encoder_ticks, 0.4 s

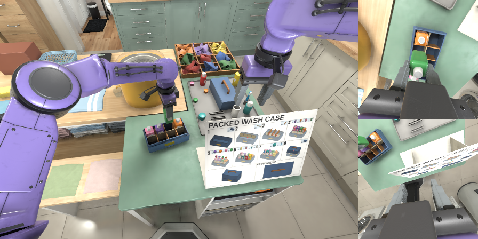R joints 162 30 31 106 -9 -90 63, 450 -198 382, 0 0 -100, 0 -100 0, 56. L joints 113 3 44 65 -25 -76 -6, 592 50 169, 0 0 -100, -94 -35 0, 38. Torso joints 797. Base. Head 0 52. Camera 126 0 706, 62 0 -79, 0 -100 0
3892,2391,2403,3258,1945,1019,2763,56,3328,2083,2546,2789,1761,1181,1980,38,797,0,0,2048,2048,2640

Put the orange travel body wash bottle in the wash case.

3892,2391,2403,3258,1945,1019,2763,56,3316,2087,2541,2793,1750,1203,1971,28,797,0,0,2048,2049,2640
